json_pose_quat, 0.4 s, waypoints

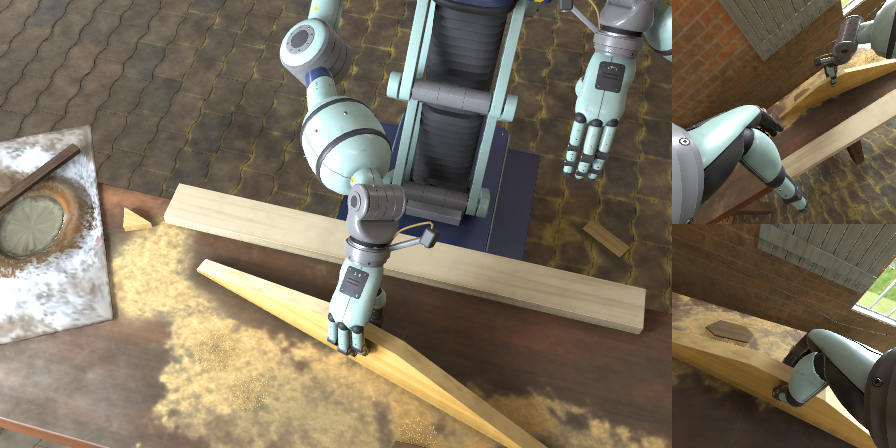R 775 -23 77, 6 20 -98, 96 -27 0, 20, tips 15 29 124, 19 64 125, 4 64 125, -13 64 122. L 475 209 267, 0 0 -100, -100 0 0, 96, tips 15 12 123, 21 -106 124, 4 -106 125, -13 -107 122. Camera 1289 66 1163, -54 -15 -83, -26 96 0
{"right": {"position": [0.775, -0.023, 0.077], "rotation": [0.061, -0.793, -0.600, -0.083], "gripper": 0.020, "thumb": [0.015, 0.029, 0.124], "index": [0.019, 0.064, 0.125], "middle": [0.004, 0.064, 0.125], "ring": [-0.013, 0.064, 0.122]}, "left": {"position": [0.475, 0.209, 0.267], "rotation": [0.001, -0.707, 0.707, 0.002], "gripper": 0.096, "thumb": [0.015, 0.012, 0.123], "index": [0.021, -0.106, 0.124], "middle": [0.004, -0.106, 0.125], "ring": [-0.013, -0.107, 0.122]}}

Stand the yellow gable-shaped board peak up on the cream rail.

{"right": {"position": [0.775, -0.024, 0.080], "rotation": [0.061, -0.793, -0.600, -0.081], "gripper": 0.005, "thumb": [0.019, 0.062, 0.110], "index": [0.020, 0.043, 0.117], "middle": [0.005, 0.054, 0.121], "ring": [-0.012, 0.058, 0.120]}, "left": {"rotation": [0.001, -0.707, 0.707, 0.001]}}
